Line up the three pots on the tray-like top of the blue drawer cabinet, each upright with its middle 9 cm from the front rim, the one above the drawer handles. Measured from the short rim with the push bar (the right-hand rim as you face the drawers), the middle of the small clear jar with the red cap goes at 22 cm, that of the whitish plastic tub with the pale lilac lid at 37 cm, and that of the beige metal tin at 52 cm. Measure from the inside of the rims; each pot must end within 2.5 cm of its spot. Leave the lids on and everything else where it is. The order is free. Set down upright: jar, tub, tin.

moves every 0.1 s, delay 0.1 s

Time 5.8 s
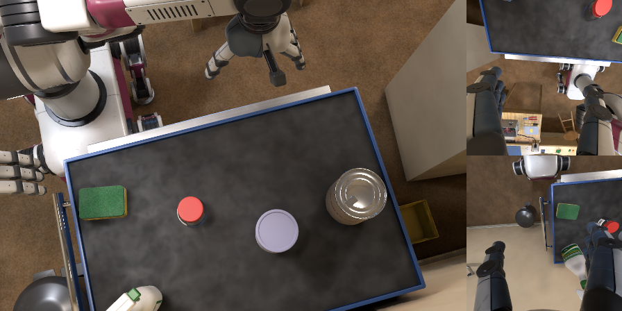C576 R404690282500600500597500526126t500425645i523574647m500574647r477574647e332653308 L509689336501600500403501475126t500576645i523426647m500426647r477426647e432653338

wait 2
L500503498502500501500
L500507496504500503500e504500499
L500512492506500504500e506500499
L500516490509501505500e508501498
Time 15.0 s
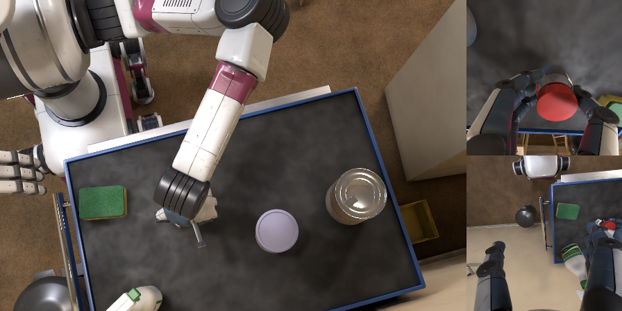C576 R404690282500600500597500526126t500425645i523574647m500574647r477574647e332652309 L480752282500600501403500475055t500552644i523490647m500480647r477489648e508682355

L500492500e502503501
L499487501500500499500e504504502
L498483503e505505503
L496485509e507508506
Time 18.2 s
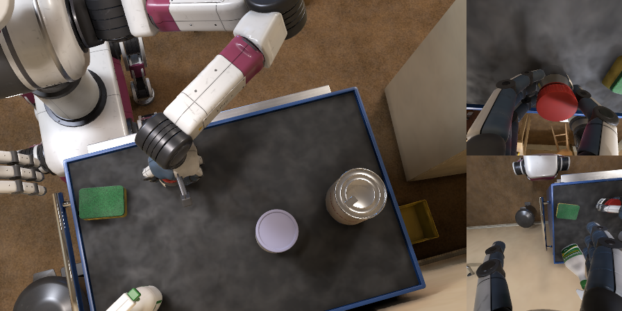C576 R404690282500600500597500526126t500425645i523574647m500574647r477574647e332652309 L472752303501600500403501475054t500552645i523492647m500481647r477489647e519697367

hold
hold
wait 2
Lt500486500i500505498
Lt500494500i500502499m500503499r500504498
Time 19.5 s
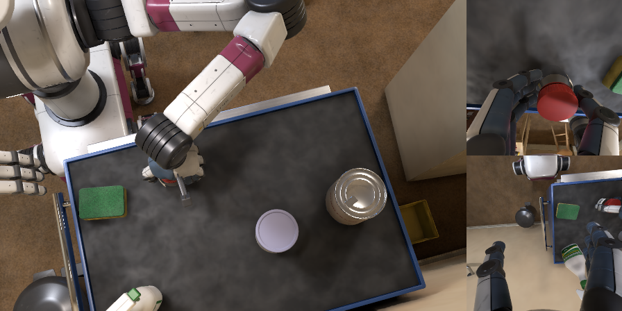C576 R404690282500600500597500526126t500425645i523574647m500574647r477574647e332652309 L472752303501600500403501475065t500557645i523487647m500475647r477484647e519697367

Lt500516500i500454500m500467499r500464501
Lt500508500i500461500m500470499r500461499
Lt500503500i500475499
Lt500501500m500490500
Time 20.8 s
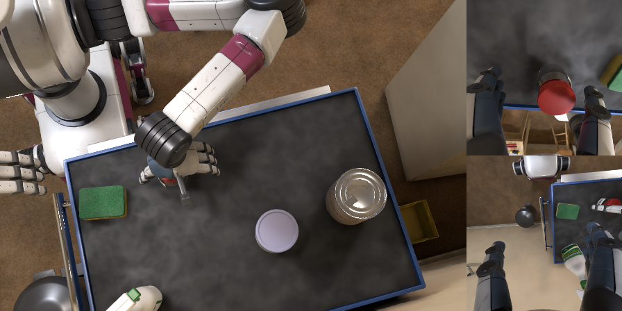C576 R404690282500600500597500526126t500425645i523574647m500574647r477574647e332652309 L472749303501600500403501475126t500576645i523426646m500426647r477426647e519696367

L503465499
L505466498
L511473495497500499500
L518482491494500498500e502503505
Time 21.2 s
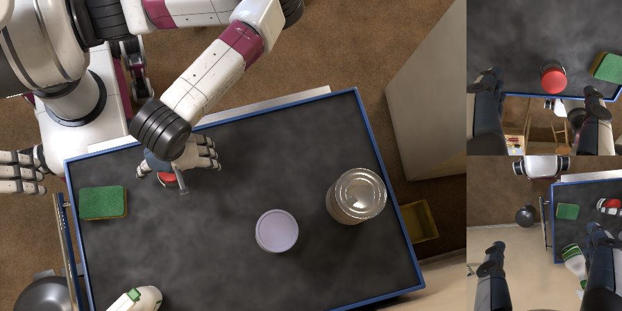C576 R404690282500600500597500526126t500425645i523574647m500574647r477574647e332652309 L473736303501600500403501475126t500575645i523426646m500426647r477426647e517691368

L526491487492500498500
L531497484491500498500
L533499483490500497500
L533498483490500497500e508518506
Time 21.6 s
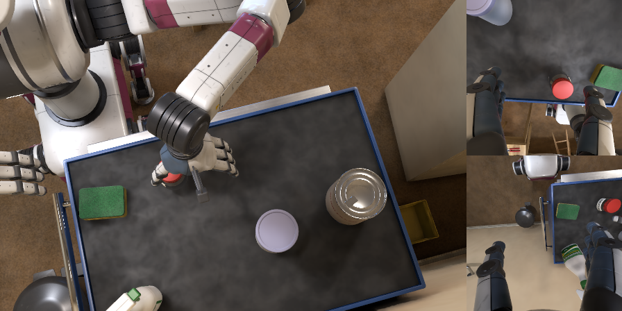C576 R404691282500600500597500526126t500425645i523574647m500574647r477574647e332652309 L482729298503600491403501475126t500575645i523426646m500426647r477426647e518693371

L532497483490500497500
L533498483490500497500
L532498483490500496500
L532498484490500497500
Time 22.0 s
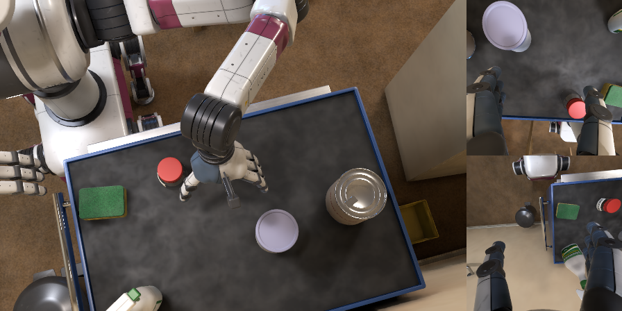C576 R404690282500600500597500526126t500425645i523574647m500574647r477574647e332652309 L496729291506597478403500475126t500575645i523426646m500426647r477426647e521699374

L532499484490500497500
L533500485490500497500
L529503488493500498500
L523507492496500499500
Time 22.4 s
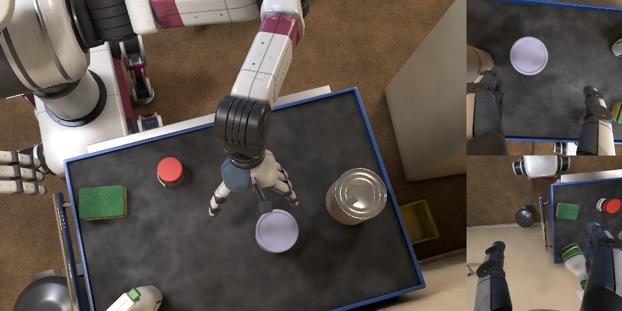C576 R404690282500600500597500526126t500425645i523574647m500574647r477574647e332652309 L511728283511592463403501475126t500575645i523426646m500426647r477426647e522703377

L517508495
L511507497
L506504498
hold
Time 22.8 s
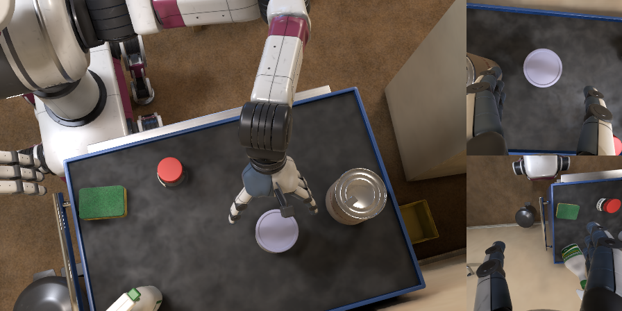C576 R404690282500600500597500526126t500425645i523574647m500574647r477574647e332652309 L519731281511591460403501475126t500575645i523426646m500426647r477426647e523706378

hold
hold
L500504499t500495500i500505500m500505500r500505500
L501509497
L502516494t500495500i500505500m500505500
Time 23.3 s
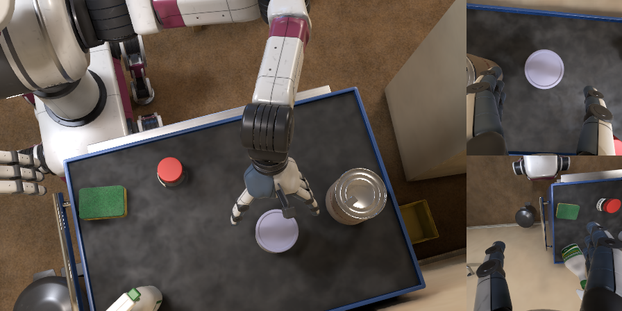C576 R404690282500600500597500526126t500425645i523574647m500574647r477574647e332652309 L520731281511591460403501475126t500575645i523426646m500426647r477426647e523706378

L502520492t500499500i500501500m500500501r500499500
L502520492t500495502i500503501m500502501r500502501
L503519492499499499500t500500501i500501500m500501500r500501500
L503519492t500494502i500504501m500504501r500504501e501507496
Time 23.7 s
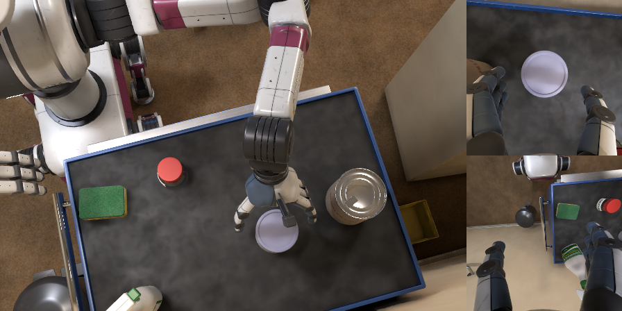C576 R404690282500600500597500526126t500425645i523574647m500574647r477574647e332652309 L520739277511591460403501475122t500570645i523431647m500431647r477430647e523707377

Re500499500 L503518492500500500500t500490502i500506501m500506501r500506501
L503516493t500487502i500506501m500507501r500506501e501505496
Re500497502 L503511495t500503498i500498499m500498499r500499499
L502512497e501506497
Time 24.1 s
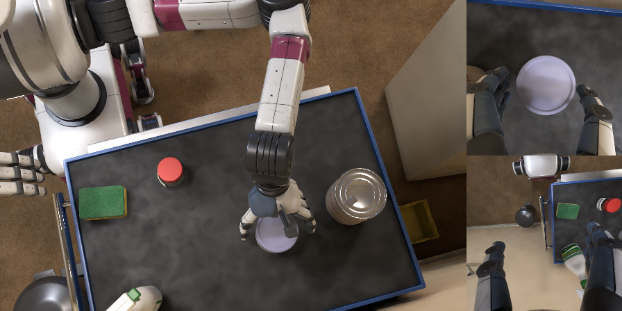C576 R404690282500600500597500526126t500425645i523574647m500574647r477574647e332652309 L522746274512591460403501474107t500562648i523437648m500437648r477436648e524708376

L501507496
L500505499
hold
hold
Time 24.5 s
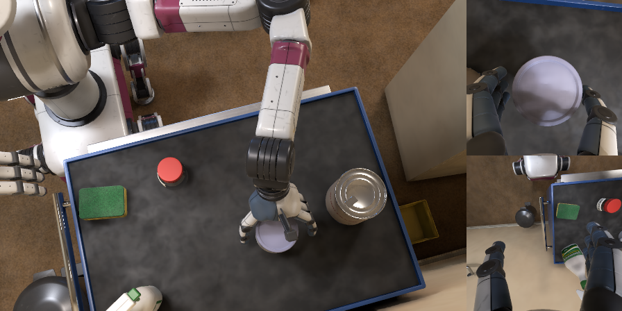C576 R404691282500600500597500526126t500425645i523574647m500574647r477574647e332653308 L523750273512591460403502474117t500568645i523433647m500433647r477433647e524710375

hold
hold
hold
Lt500495500i500504500m500503500r500504500
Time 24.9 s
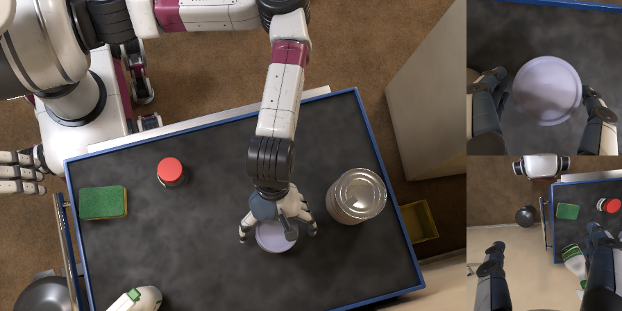C576 R404691282500600500597500526126t500425645i523574647m500574647r477574647e332653308 L522750273512591460403501474118t500568645i523433647m500433647r477433647e524710375

Li500505500m500504500
Lt500495500i500505500r500504500
Li500505500m500504500r500504500
Lt500498500i500505500m500504500r500504500
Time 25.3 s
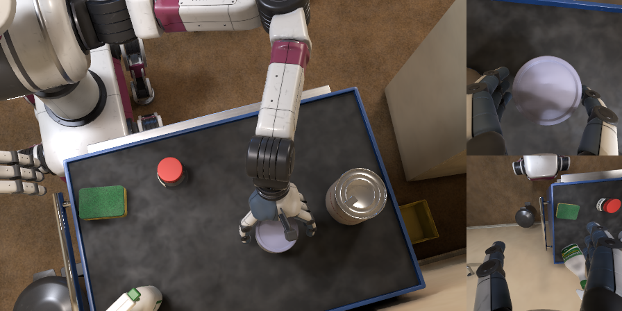C576 R404690282500600500597500526126t500425645i523574647m500574647r477574647e332653309 L522750273512591460403501474109t500563645i523438647m500437647r477437647e524710375

Li500505500r500504500
Lt500498500i500505500m500503500r500504500
Lt500497500i500505500m500504500r500504500
Lt500497500i500505500r500504500
Lt500497500i500505500m500504500r500504500
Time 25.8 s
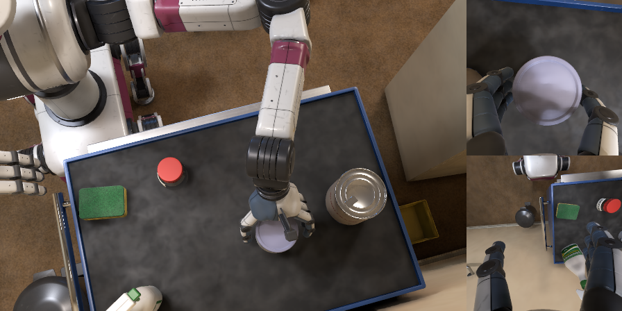C576 R404690282500600500597500526126t500425645i523574647m500574647r477574647e332653309 L522750273512591460403501474104t500562645i523444647m500441647r477442647e524710375

Lt500497500i500505500m500504500r500504500
Lt500496500i500505500r500504500
Li500505500m500504500r500504500
Lt500496500i500505500m500504500r500505500
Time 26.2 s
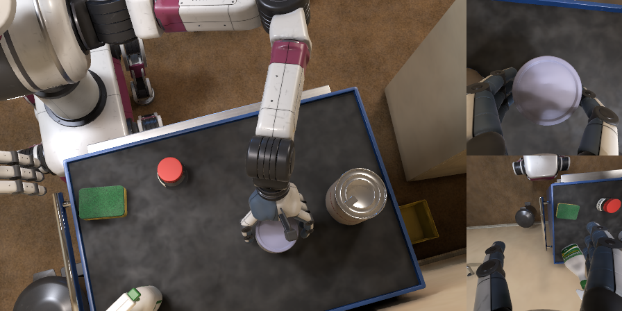C576 R404690282500600500597500526126t500425645i523574647m500574647r477574647e332653309 L522750273512591460403501474095t500558645i523450646m500446647r477447647e524710375

Lt500496500i500505500m500504500r500505500
Lt500496500i500505500m500504500r500505500
Lt500496500i500505500m500504500r500505500
Lt500495500i500505500m500504500r500505500
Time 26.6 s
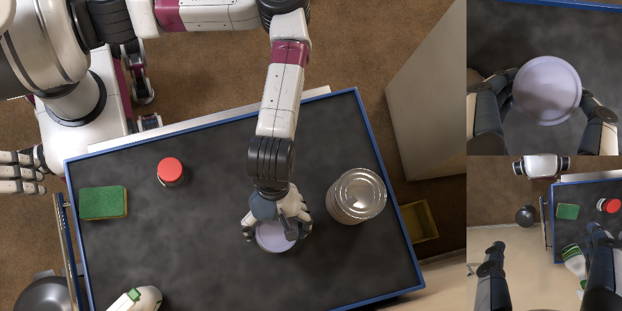C576 R404690282500600500597500526126t500425645i523574647m500574647r477574647e332653309 L522750273512591460403501474087t500554645i523456646m500450647r477452647e524710375

Lt500495500i500505500m500504500r500505500
Lt500495500i500505500m500504500r500505500
Lt500495500i500505500m500504500r500505500
Lt500500499i500505500m500504500r500505500
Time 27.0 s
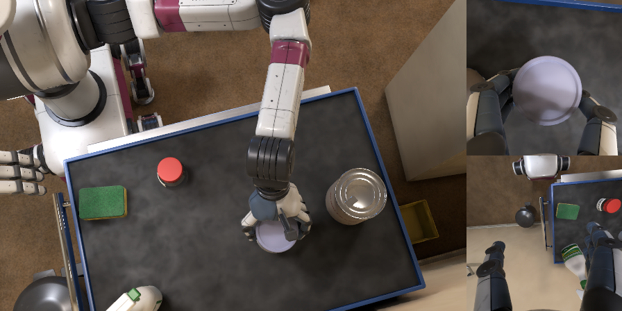C576 R404690282500600500597500526126t500425645i523574647m500574647r477574647e332653309 L522750273512591460403501474078t500550645i523461646m500454647r477458647e524710375

Lt500501500i500499500m500505500r500505500
Li500499500r500505500
Li500499500m500500499r500505500
Lm500499500r500505500
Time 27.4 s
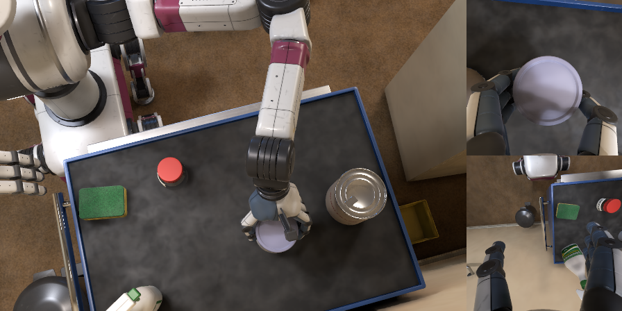C576 R404690282500600500597500526126t500425645i523574647m500574647r477574647e332653309 L522750273512591460403502474076t500551645i523461647m500458647r477463647e524710375

Lt500494500i500502500m500501500r500501500
Lt500487500i500505500m500505500r500504500
Lt500481498i500508499m500509499r500507498
Lt500481498i500509499m500510499r500509498
Lt500482498i500510499m500511499r500511498
hold
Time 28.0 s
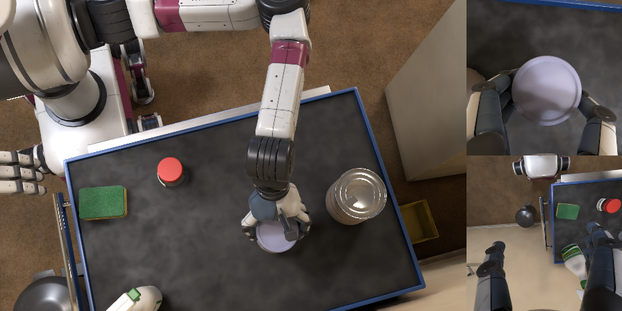C576 R404690282500600500597500526126t500425645i523574647m500574647r477574647e332653309 L522750273512591460403502474072t500547645i523462647m500458647r477464647e524710375

hold
L500495501
L499489501
L498482502
L497480505
L495483511
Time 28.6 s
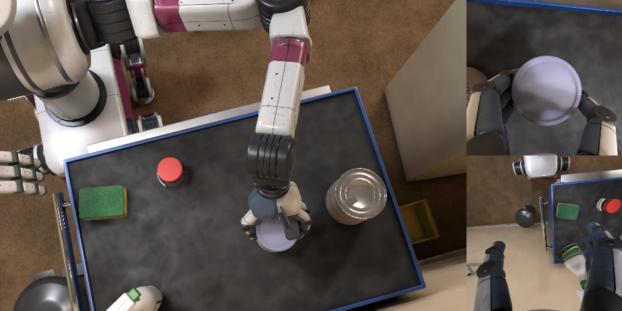C576 R404690282500600500597500526126t500425645i523574647m500574647r477574647e332653309 L522746273512591460403501474072t500547645i523462647m500458647r477464647e524709375

L492490517
L490496522
L490499524
L490500523
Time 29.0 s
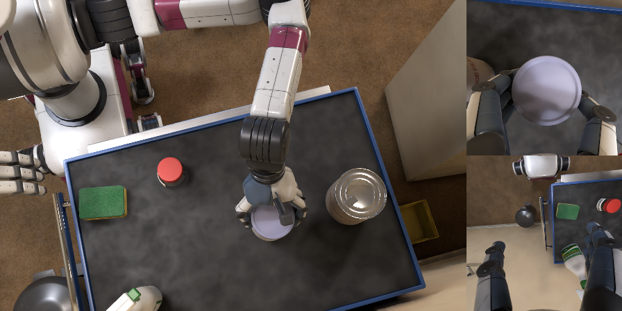C576 R404690282500600500597500526126t500425645i523574647m500574647r477574647e332653309 L519741280512591459403502474072t500547645i523462647m500458647r477464647e524710380

L490500522
L489500523
L489499523
L489499523
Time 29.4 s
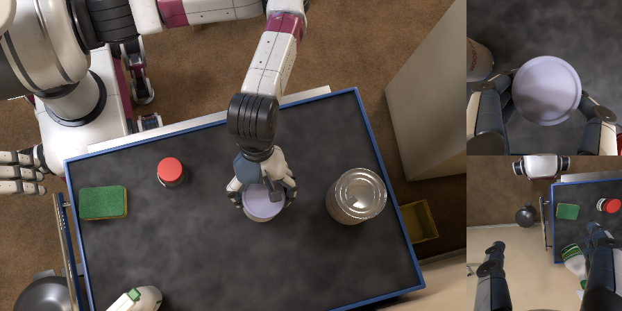C576 R404690282500600500597500526126t500425645i523574647m500574647r477574647e332653309 L515741290513590459403502474072t500547645i523462647m500458647r477464647e525715387

L489499523
L489499523
L489499523
L489500524e498510514
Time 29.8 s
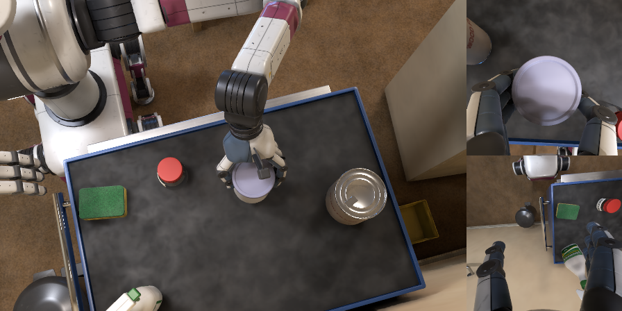C576 R404690282500600500597500526126t500425645i523574647m500574647r477574647e332653309 L510741299512590459403502474072t500547645i523462647m500458647r477464647e525721393

L490501523
L490502521
L491505518e498509512
Re500501499 L495508511
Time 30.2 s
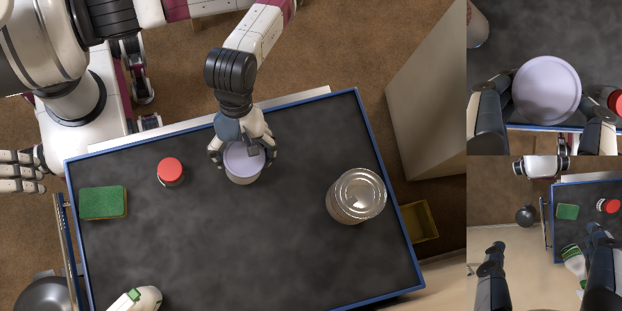C576 R404690283500600500597500526126t500425645i523574647m500574647r477574647e332652309 L505742309512590459403502474072t500547645i523462647m500458647r477464647e524726399

L498510506e498505508
Re500502499 L499511502
L499507500e499500505
Re501503498 L499505501
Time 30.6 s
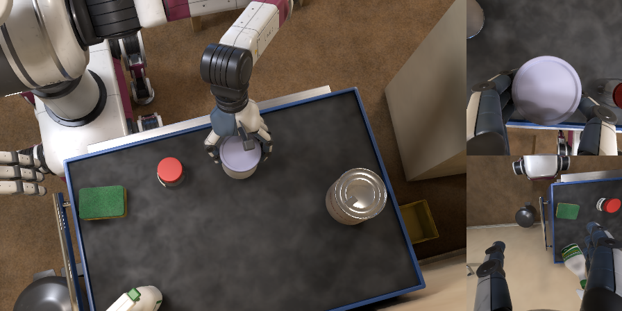C576 R404690282500600500597500526126t500425645i523574647m500574647r477574647e332651309 L504746312512591459403502474072t500547645i523462647m500458647r477464647e523730402

Le500497503
Re500503498
Le500496502
hold
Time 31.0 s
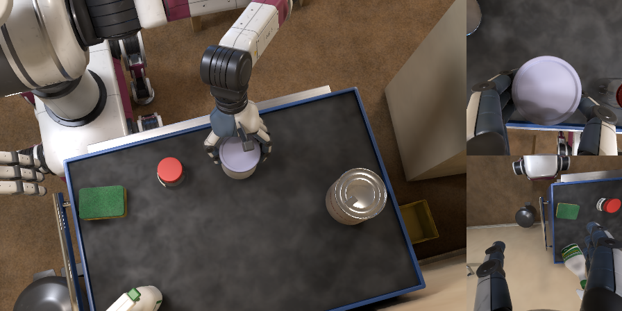C576 R404690282500600500597500526126t500425645i523574647m500574647r477574647e332651309 L504747312512591460403502474072t500547645i523462647m500458647r477464647e523730403

hold
L500500501
hold
hold
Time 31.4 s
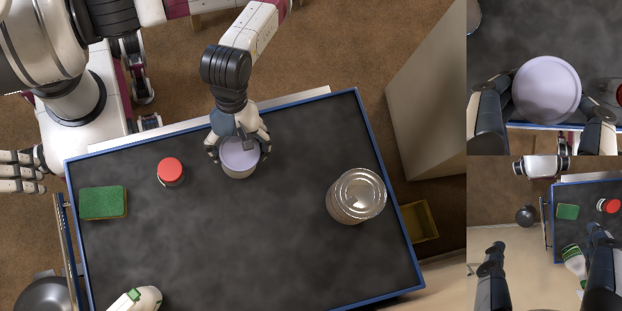C576 R404690282500600500597500526126t500425645i523574647m500574647r477574647e332651309 L504747312512591460403502474072t500547645i523462647m500458647r477464647e523729403

L500499500
hold
hold
hold
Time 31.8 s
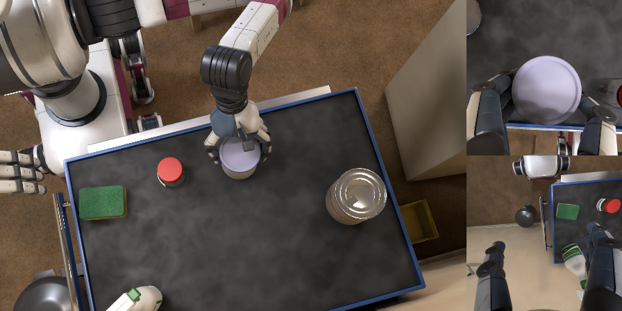C576 R404690282500600500597500526126t500425645i523574647m500574647r477574647e332651309 L504747312512591460403501474072t500547645i523462647m500458647r477464647e523729403

hold
hold
L500501501
L500502501
L500503501
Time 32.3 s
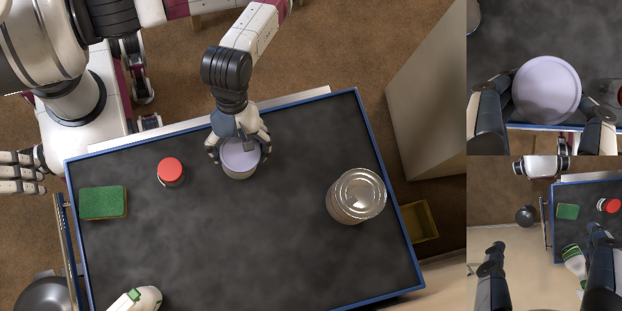C576 R404690282500600500597500526126t500425645i523574647m500574647r477574647e332651309 L504748312512591460403502474072t500547645i523462647m500458647r477464647e523730403

L500503500
L500503500
L500503500
L499503500
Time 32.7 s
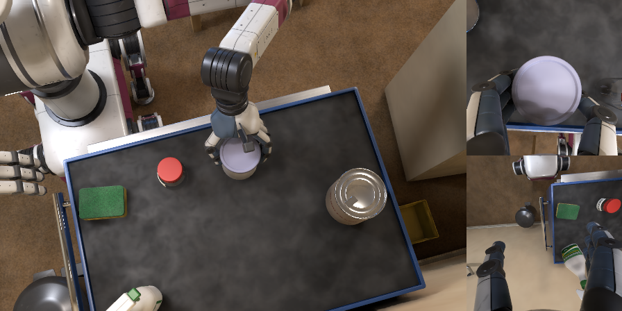C576 R404690282500600500597500526126t500425645i523574647m500574647r477574647e332651309 L504749312512591460403501474072t500547645i523462647m500458647r477464647e523730403

L499502500
L500502501
L500499500
hold
